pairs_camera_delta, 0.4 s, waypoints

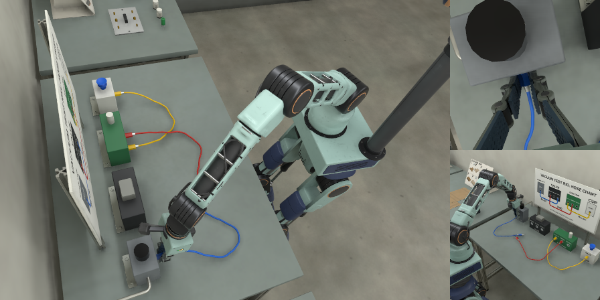R -181 303 975, -34 59 73, -34 -80 48, 16. Camera 1061, 13 -55 -82

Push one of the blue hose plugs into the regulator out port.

position x=-3 y=+2 z=+1 grip=-16
